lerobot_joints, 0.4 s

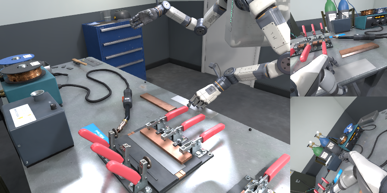R joints 31 33 -7 99 -96 58 -121, 527 -99 399, 3 99 -11, 98 -5 -20, 96, tips 15 -12 123, 21 106 124, 4 106 125, -13 107 122, -28 104 102. L joints -35 28 -38 110 -63 -54 133, 258 141 8, 44 -28 -85, -70 -71 -13, 47, tips 15 -5 124, 15 -89 125, 6 -44 75, -10 -40 66, -21 -39 60. Torso joints 682. Camera 326 1082 547, 16 -87 -46, -99 -14 -8
{"right_j1.pos": 30.7, "right_j2.pos": 32.5, "right_j3.pos": -7.3, "right_j4.pos": 99.1, "right_j5.pos": -96.2, "right_j6.pos": 58.4, "right_j7.pos": -121.1, "right_grip.pos": 100, "right_thumb_x.pos": 15.0, "right_thumb_y.pos": -11.9, "right_thumb_z.pos": 123.1, "right_index_x.pos": 21.1, "right_index_y.pos": 105.6, "right_index_z.pos": 124.2, "right_middle_x.pos": 3.9, "right_middle_y.pos": 106.2, "right_middle_z.pos": 125.3, "right_ring_x.pos": -12.5, "right_ring_y.pos": 106.7, "right_ring_z.pos": 121.6, "right_little_x.pos": -28.1, "right_little_y.pos": 104.4, "right_little_z.pos": 102.2, "left_j1.pos": -35.0, "left_j2.pos": 28.0, "left_j3.pos": -37.7, "left_j4.pos": 110.4, "left_j5.pos": -62.9, "left_j6.pos": -54.0, "left_j7.pos": 132.8, "left_grip.pos": 49, "left_thumb_x.pos": 14.9, "left_thumb_y.pos": -4.7, "left_thumb_z.pos": 124.1, "left_index_x.pos": 15.0, "left_index_y.pos": -88.9, "left_index_z.pos": 125.0, "left_middle_x.pos": 6.3, "left_middle_y.pos": -43.6, "left_middle_z.pos": 74.6, "left_ring_x.pos": -9.7, "left_ring_y.pos": -40.0, "left_ring_z.pos": 66.2, "left_little_x.pos": -21.2, "left_little_y.pos": -39.2, "left_little_z.pos": 59.5, "t1.pos": 682.3}

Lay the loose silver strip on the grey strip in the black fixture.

{"right_j1.pos": 30.7, "right_j2.pos": 32.5, "right_j3.pos": -7.3, "right_j4.pos": 99.1, "right_j5.pos": -96.2, "right_j6.pos": 58.4, "right_j7.pos": -121.1, "right_grip.pos": 100, "right_thumb_x.pos": 14.9, "right_thumb_y.pos": -11.9, "right_thumb_z.pos": 123.1, "right_index_x.pos": 21.1, "right_index_y.pos": 105.6, "right_index_z.pos": 124.2, "right_middle_x.pos": 3.9, "right_middle_y.pos": 106.2, "right_middle_z.pos": 125.3, "right_ring_x.pos": -12.6, "right_ring_y.pos": 106.7, "right_ring_z.pos": 121.6, "right_little_x.pos": -28.1, "right_little_y.pos": 104.3, "right_little_z.pos": 102.2, "left_j1.pos": -35.7, "left_j2.pos": 27.1, "left_j3.pos": -38.5, "left_j4.pos": 110.6, "left_j5.pos": -64.5, "left_j6.pos": -54.7, "left_j7.pos": 133.0, "left_grip.pos": 27, "left_thumb_x.pos": 15.0, "left_thumb_y.pos": -21.2, "left_thumb_z.pos": 124.2, "left_index_x.pos": 15.2, "left_index_y.pos": -78.8, "left_index_z.pos": 125.1, "left_middle_x.pos": 6.3, "left_middle_y.pos": -43.6, "left_middle_z.pos": 74.2, "left_ring_x.pos": -9.7, "left_ring_y.pos": -40.0, "left_ring_z.pos": 65.5, "left_little_x.pos": -20.6, "left_little_y.pos": -39.2, "left_little_z.pos": 59.6, "t1.pos": 682.3}
